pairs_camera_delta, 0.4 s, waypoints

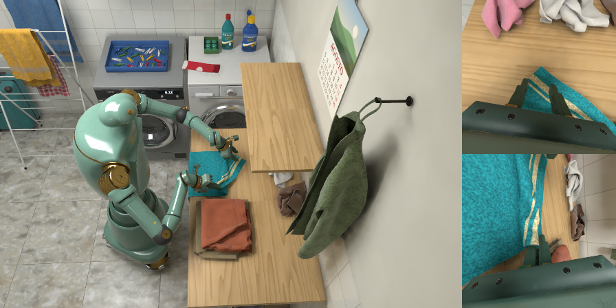R -69 171 1804, 75 24 62, 64 -51 -58, 3. L 27 10 1929, 53 43 74, -1 87 -50, 42. Base. Camera 2450, 3 -60 -80

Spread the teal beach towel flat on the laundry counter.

R: position x=+0 y=+0 z=+0 rotation rx=+0.0 ry=+0.1 rz=-0.1 grip=-2 | L: position x=+21 y=+14 z=+2 rotation rx=-6.3 ry=-10.2 rz=-9.7 | base forward=+0 left=+0 turn_left=+0.0
